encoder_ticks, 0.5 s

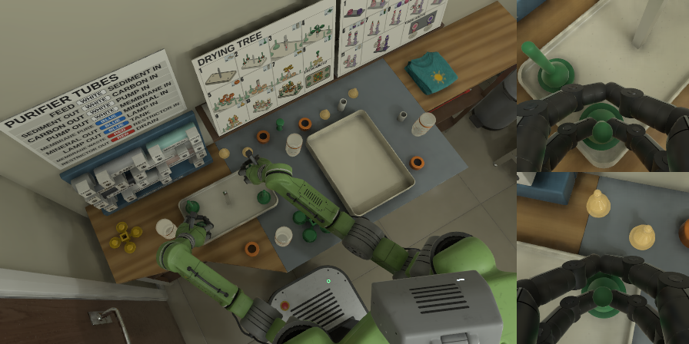R joints -26 -2 75 31 17 -82 125, 642 49 104, 55 15 -82, 27 -96 0, 0, tips 18 -7 143, 18 3 141, -18 10 144, -18 -10 144. L joints 28 -21 78 52 74 -120 66, 539 285 104, 41 -40 -82, -71 -71 0, 0, tips 18 6 143, 18 -3 141, -18 -11 145, -18 10 145. Torso joints 729. Base. Camera 213 228 1397, 29 -15 -95, -47 -88 -1
1750,2024,2903,2401,2243,1110,3468,0,18,-7,143,18,3,141,-18,10,144,-18,-10,144,2365,1815,2941,2645,2894,685,2801,0,18,6,143,18,-3,141,-18,-11,145,-18,10,145,729,0,0,2048

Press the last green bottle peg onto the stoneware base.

1753,2018,2905,2405,2244,1110,3465,0,18,9,134,18,-18,128,-18,-20,126,-18,20,126,2363,1816,2940,2644,2893,687,2801,0,18,-10,134,18,18,128,-18,21,126,-18,-21,125,729,0,0,2048
